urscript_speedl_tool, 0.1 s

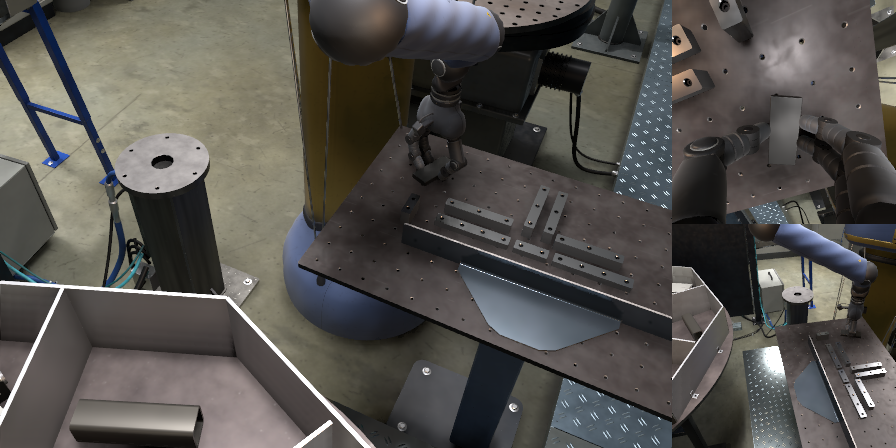R 226 903 1058, 0 100 1, -64 0 77, 35, tips 0 -29 176, 15 29 177, -15 29 178. Camera 904, 1 72 70, 100 -1 0

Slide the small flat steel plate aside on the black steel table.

speedl(in_tool([-0.011, -0.009, 0.001, 0.00, 0.00, 0.00]), a=5)
rq_move(220)
set_thumb([0.000, -0.021, 0.012])
set_index([0.000, 0.021, 0.010])
set_middle([0.000, 0.021, 0.010])
